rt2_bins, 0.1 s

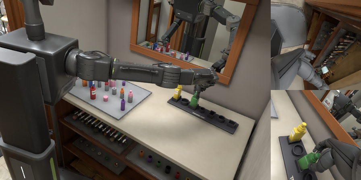R 501 -637 925, 0 0 -100, 98 21 0, 34, tips 13 16 105, 20 62 105, 5 63 105, -8 34 55, -18 33 49. L 147 114 714, 64 -73 22, -5 25 97, 81, tips 13 10 103, 18 -89 104, 3 -90 105, -11 -90 102, -24 -88 86. Base. Camera -605 -594 1621, 80 23 -56, 32 -94 8

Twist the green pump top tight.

0 128 128 128 128 128 128 150 128 128 128 128 128 128 128 128 128 128 128 128 128 128 128 128 128 128 128 128 128 0 128 128 128 128 128 128 128 128 128 128 128 128 128 128 128 128 128 128
